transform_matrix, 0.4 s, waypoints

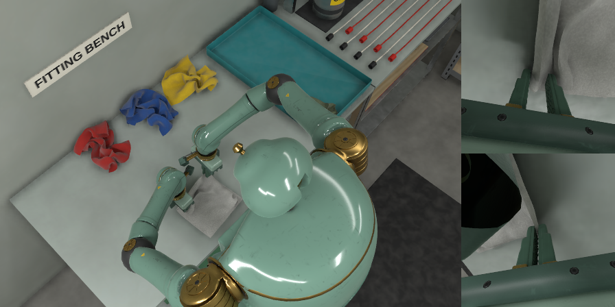R 466 -92 812, -3 7 -100, 100 -8 -4, 4. L 451 48 779, -3 -7 -100, -100 2 3, 23. Base. Camera -127 427 2330, 34 -36 -87, -73 -69 1
right matrix: 0.081 0.996 -0.033 0.466 0.994 -0.078 0.072 -0.092 0.069 -0.039 -0.997 0.812; gripper: 0.004
left matrix: -0.015 -0.999 -0.031 0.451 -0.997 0.017 -0.074 0.048 0.074 0.029 -0.997 0.779; gripper: 0.023
base: 0.000 0.000 0.000

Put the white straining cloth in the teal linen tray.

right matrix: 0.081 0.996 -0.033 0.467 0.994 -0.078 0.072 -0.092 0.069 -0.038 -0.997 0.811; gripper: 0.005
left matrix: -0.015 -0.999 -0.028 0.448 -0.997 0.017 -0.071 0.048 0.072 0.027 -0.997 0.780; gripper: 0.018
